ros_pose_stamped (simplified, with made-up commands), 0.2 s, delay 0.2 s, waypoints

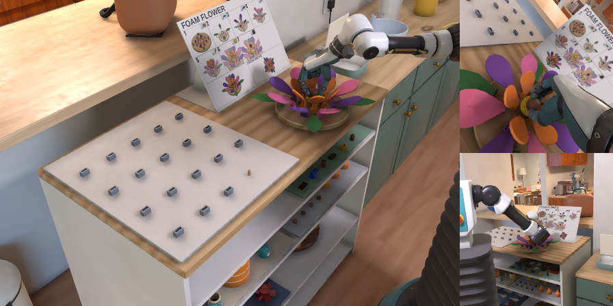R 447 -461 77, 0 1 -100, 95 -32 0, 23, tips 15 27 124, 24 64 126, 6 65 125, -10 42 56, -22 41 51. Base. Camera 796 781 774, -6 -80 -59, -100 8 -2
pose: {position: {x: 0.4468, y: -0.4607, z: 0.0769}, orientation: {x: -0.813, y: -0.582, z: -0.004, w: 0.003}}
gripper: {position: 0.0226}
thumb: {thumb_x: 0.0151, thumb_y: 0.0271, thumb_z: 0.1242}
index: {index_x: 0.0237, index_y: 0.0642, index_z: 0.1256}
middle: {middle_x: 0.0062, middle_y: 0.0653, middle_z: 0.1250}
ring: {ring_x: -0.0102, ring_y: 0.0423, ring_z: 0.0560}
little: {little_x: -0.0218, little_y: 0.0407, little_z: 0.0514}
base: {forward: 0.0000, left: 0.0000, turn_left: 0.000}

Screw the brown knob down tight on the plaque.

pose: {position: {x: 0.4467, y: -0.4615, z: 0.0768}, orientation: {x: -0.986, y: -0.168, z: -0.001, w: 0.002}}
gripper: {position: 0.0085}
thumb: {thumb_x: 0.0174, thumb_y: 0.0483, thumb_z: 0.1178}
index: {index_x: 0.0226, index_y: 0.0525, index_z: 0.1215}
middle: {middle_x: 0.0058, middle_y: 0.0550, middle_z: 0.1210}
ring: {ring_x: -0.0102, ring_y: 0.0433, ring_z: 0.0556}
little: {little_x: -0.0209, little_y: 0.0397, little_z: 0.0523}
base: {forward: 0.0000, left: 0.0003, turn_left: 0.000}
